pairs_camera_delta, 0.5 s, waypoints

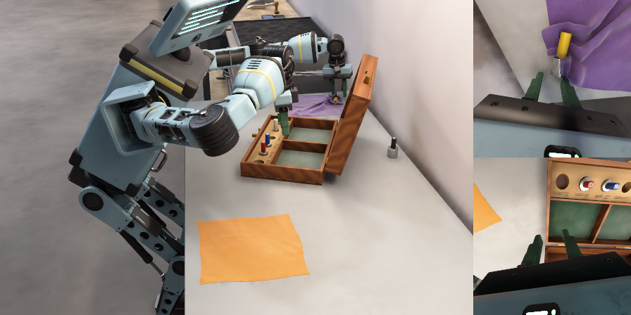R 139 -87 1488, 14 88 46, -1 -47 88, 40. L 423 -264 2130, 16 87 47, -91 -5 41, 36. Base. Camera 794, -4 -88 -47

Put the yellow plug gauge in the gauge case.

R: position x=+0 y=+0 z=+0 | L: position x=-10 y=+11 z=-20 rotation rx=-0.1 ry=+0.0 rz=+0.1 | base forward=+0 left=+0 turn_left=+0.0
